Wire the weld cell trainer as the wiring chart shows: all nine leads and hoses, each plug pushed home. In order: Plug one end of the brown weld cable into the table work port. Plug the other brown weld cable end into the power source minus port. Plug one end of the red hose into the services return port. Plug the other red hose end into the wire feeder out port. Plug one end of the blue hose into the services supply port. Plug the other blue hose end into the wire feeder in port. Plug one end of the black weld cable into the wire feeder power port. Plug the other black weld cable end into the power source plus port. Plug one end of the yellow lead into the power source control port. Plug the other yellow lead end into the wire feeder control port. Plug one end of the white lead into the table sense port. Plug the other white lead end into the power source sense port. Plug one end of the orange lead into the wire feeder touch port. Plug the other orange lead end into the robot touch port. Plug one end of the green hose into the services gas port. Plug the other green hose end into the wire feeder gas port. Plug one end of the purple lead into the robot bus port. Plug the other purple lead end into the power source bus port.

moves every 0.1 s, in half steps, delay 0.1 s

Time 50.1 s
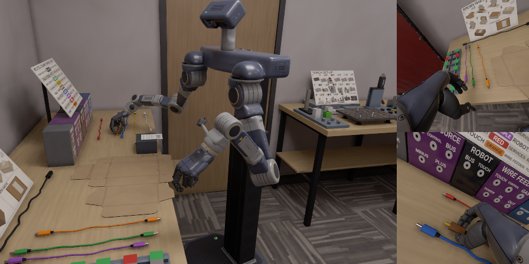C521 R374666681492598479402489484015t516529624i523559625m506559625r490540560l479540554e471614663 L493626457489598518584500555029t515475624i524431626m506431625r490460566l478461559e564632491

R501502498r500501498l500501498
R501492496e508498506
R501478491
R504456481500506500500t500518495i499491497m500492497r500501499l500501499
R508442464500512497500t500515496i499493498m500493497
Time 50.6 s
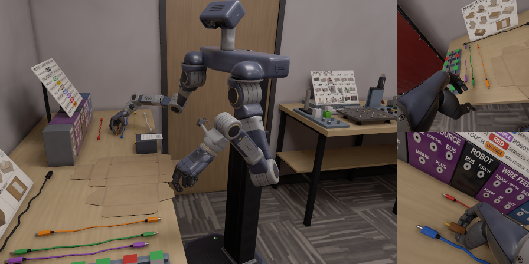C521 R374665680493598479402489484015t516529624i523559625m506559625r490541557l478540552e472614664 L493626457489598518584500555029t515475624i524431626m506431625r490460566l478461559e564632491

R510436441500520493500t500516496l500501499
R508438420501530488500t501518494i498492497m499491496r499501499
R508452400500540486500t501520494i498491497e508530471
R507468387498550482500t502521493i499490496m499490495e489532460
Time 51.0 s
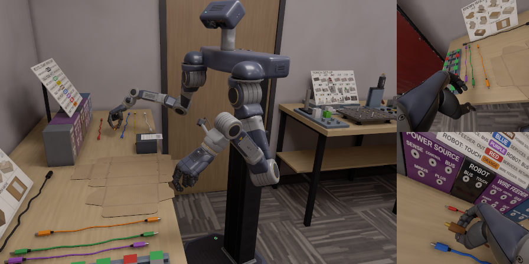C521 R375652668495598481400495500015t516529624i523559625m507560626r490542556l478542551e478617663 L493626457489598518584500555029t515475624i524431626m506431625r490460566l478461559e564632491

R507484380495560479500
R508496375494566478500
R509502374491566479500
R509506374488566479500e431500456
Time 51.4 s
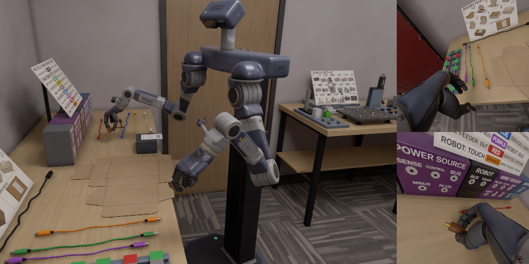C521 R377648642501598479410509542015t516529624i524558625m506560625r489543556l478542551e474623654 L493626457489598518584500555029t515475624i524431626m506431625r490460566l478461559e564632491

R511506375485568480500e425490456
R511506378484566481500e424486451
R510508379482564484500e433490440
R508510385480562486500t502518494i498492497m499491496e443494432
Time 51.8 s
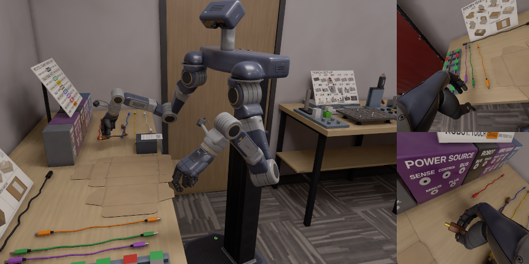C521 R379649614502595469443527578015t516529624i524558625m506560625r489543556l478542551e459622643 L493626457489598518584500555029t515475624i524431626m506431625r490460566l478461559e564632491

R504516405483554490500t501515496i498493498m499493497e458496438
R497520429486542495500t502515496
R493518458490526497500
R491516481494514498500
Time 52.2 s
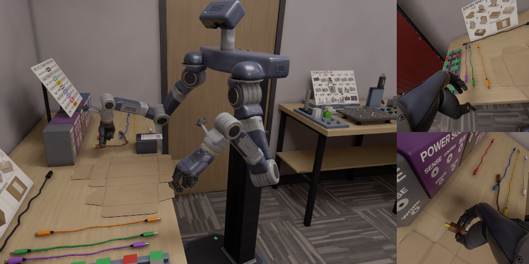C521 R379653592493591458480540589016t515529624i524559625m506560625r489543556l478542551e450622630 L493626456489598518584500555029t515475624i524431626m506431625r490460566l478461559e564632491

R495510494
R497504498498502499500
hold
R502500501
